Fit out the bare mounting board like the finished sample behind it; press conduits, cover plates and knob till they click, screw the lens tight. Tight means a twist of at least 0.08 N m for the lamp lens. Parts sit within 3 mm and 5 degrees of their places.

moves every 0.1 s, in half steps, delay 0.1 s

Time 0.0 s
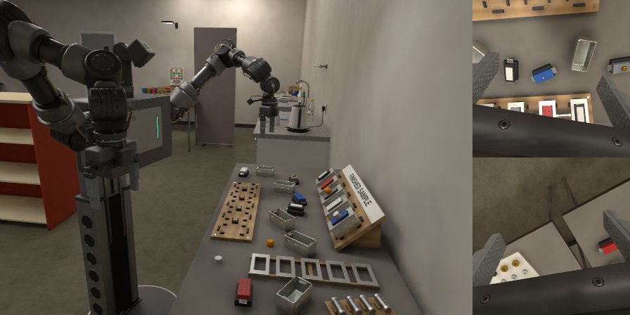C517 R434577422500600500542500591110e374486436 L538577601500600500542500591110e491490642

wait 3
Re503494495 Le505494503
R500502500e505490491 L500502500e507490504
Re505488489 Le510488503
Re505488487 Le512488504
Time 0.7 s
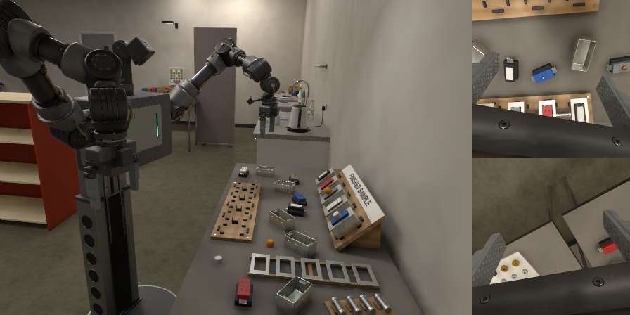C517 R434578422500600500542500591110e375485435 L538577601500600500542500591110e492489643

Re506484485 Le513486505
Re508482484 Le513482505
Re508480484 Le516482504
Re511478483 Le516480504
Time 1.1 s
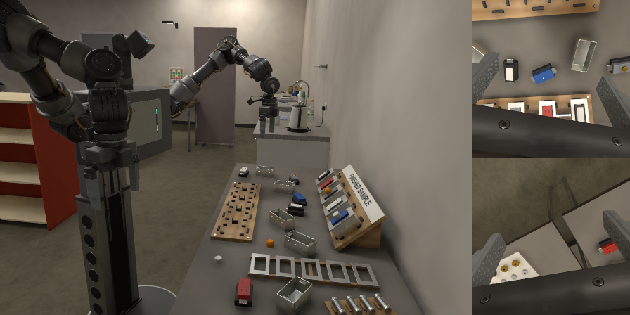C517 R434578422500600500542500591110e376482432 L538577601500600500542500591110e494486643

Re512478481 Le519478503
Re512478481 Le519478503
Re514478482 Le517478502
Re514478482 Le518478500
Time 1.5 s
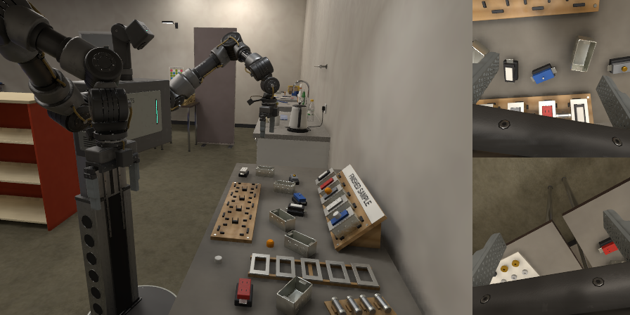C517 R434578422500600500542500591110e378477429 L538577601500600500542500591110e498482644

Re515478483 Le518478500
Re515478483 Le518480500
Re514480485 Le518480500
Re514480485 Le516480499
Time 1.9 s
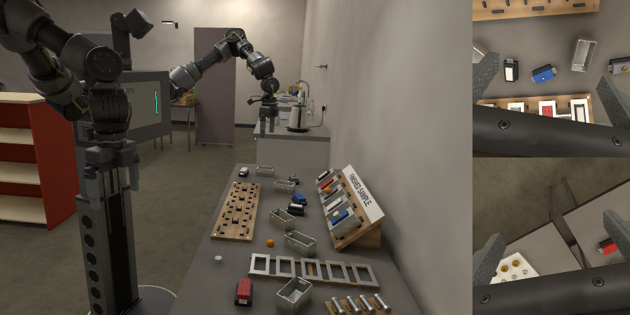C517 R434578422500600500542500591110e382473425 L538577601500600500542500591110e502477644

Re514480485 Le517480498
Re516480486 Le517480498
Re516480486 Le517480498
Re515484488 L500498500e515482497
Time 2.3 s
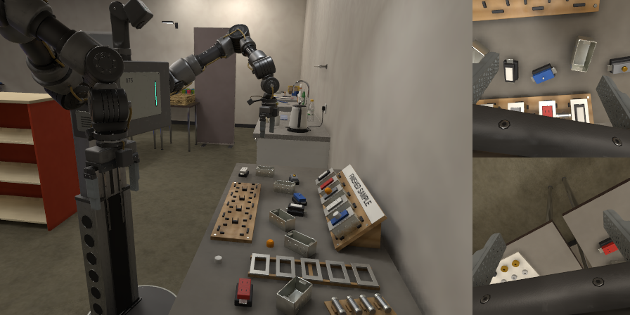C517 R434578422500600500542500591110e385469422 L538577601500600500542500591110e505473643

R500498500e513486489 Le513486497
Re509488491 Le510488498
Re507490495 Le507490499
hold
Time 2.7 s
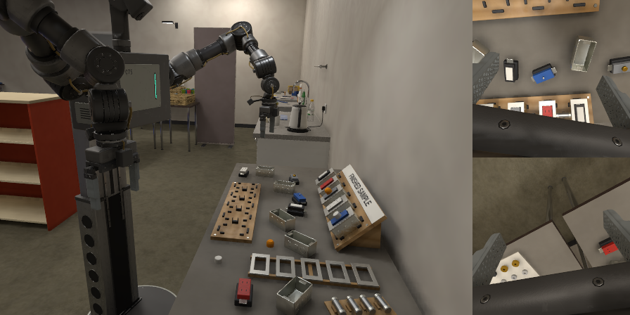C517 R434578422500600500542500591110e388466420 L539577601500600500542500591110e508470642

Re504496497 Le503494499
hold
hold
hold
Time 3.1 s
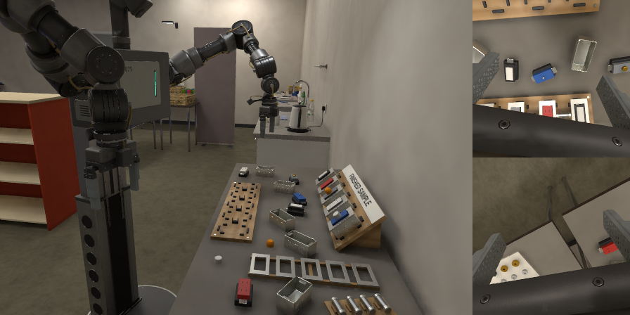C517 R434578422500600500542500591110e389465419 L538577601500600500542500591110e509469642

hold
B501500500
B508500503
B520500507
B534500512
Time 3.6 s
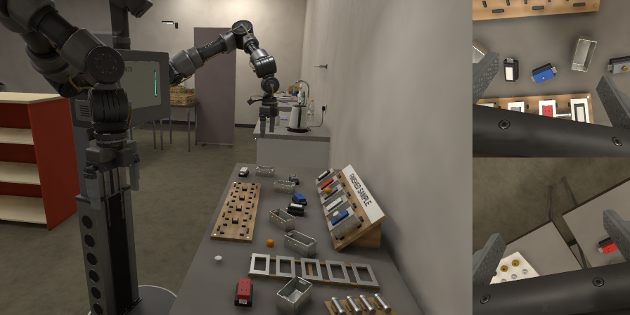C517 R435577422500600500542500591110e390465419 L539577601500600500542500591110e509469642

B546501516
R513504496 L513506496 B555501519
B561501520
B562501520
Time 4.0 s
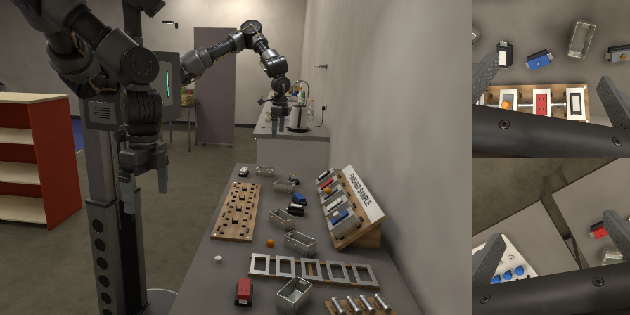C517 R458578417500600500538500593110e413465412 L554577601500600500537500593110e522469640

L496498503 B561501521
B558501520
B550501517
B539501514
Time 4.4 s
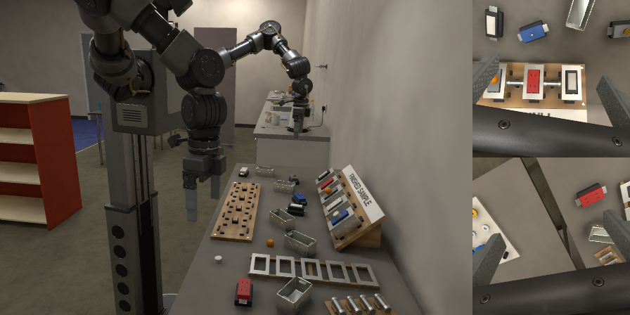C517 R490578411500600500532500595110e445465404 L575577601500600500532500595110e541469638

B527500508
B514500503
B503500506
B499500518
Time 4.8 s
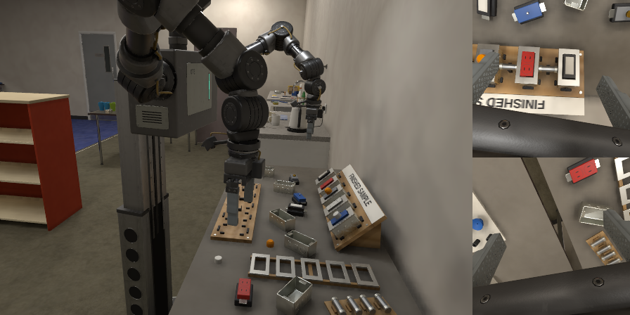C517 R507578409499600500529500596110e461465401 L587578601499600500529500596110e551469637

R494496504 B499500534
L502502505 B500500548
B500500559
R509500505 B500500567
